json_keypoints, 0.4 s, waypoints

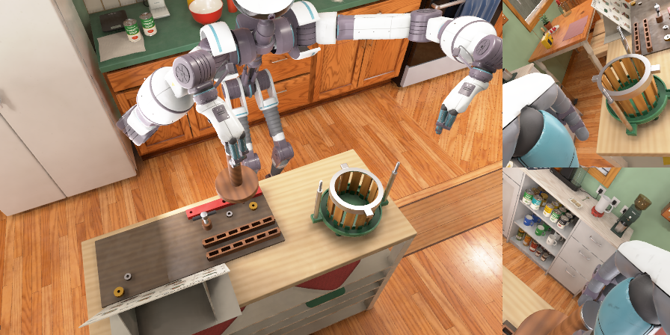R 724 -344 475, 0 0 -100, 98 18 0, 29, tips 21 33 153, 30 83 155, 6 82 154. L 792 365 357, 0 0 -100, -46 89 0, 23, tips 22 -28 153, 22 -88 155, 9 -54 92. Base. Camera 1396 -500 1252, -60 18 -78, 36 93 -6
{"right": {"points": [724.1, -343.7, 595.4, 700.0, -348.3, 475.4, 748.1, -339.6, 475.3], "thumb": [21.4, 32.9, 152.9], "index": [30.5, 82.8, 154.5], "middle": [5.8, 81.7, 154.3]}, "left": {"points": [792.7, 365.4, 476.7, 782.5, 384.1, 356.7, 802.3, 346.4, 356.7], "thumb": [21.7, -28.0, 153.0], "index": [22.4, -88.1, 154.7], "middle": [8.9, -53.9, 92.4]}, "base": [0.0, 0.0, 0.000]}

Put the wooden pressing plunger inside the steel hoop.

{"right": {"points": [753.7, -190.1, 593.6, 737.0, -193.6, 473.5, 770.8, -187.0, 473.6], "thumb": [23.4, 54.7, 146.9], "index": [29.7, 68.1, 150.3], "middle": [6.3, 74.9, 151.8]}, "left": {"points": [792.8, 366.0, 476.5, 782.8, 384.5, 356.4, 802.4, 347.1, 356.5], "thumb": [22.0, -27.5, 153.0], "index": [22.4, -88.0, 154.6], "middle": [8.9, -54.0, 92.6]}}
